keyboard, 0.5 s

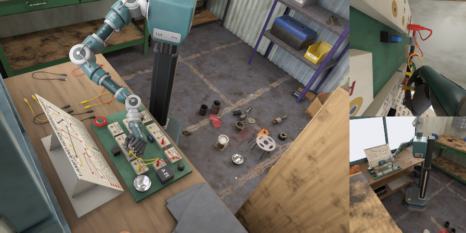R -63 947 611, -44 53 -72, 83 -6 -55, 0, tips 15 36 106, 19 55 107, 7 45 63, -10 43 56, -22 42 51. Base. Camera 1791, 10 74 67, 99 -14 0

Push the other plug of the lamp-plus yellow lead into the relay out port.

> a1 f3
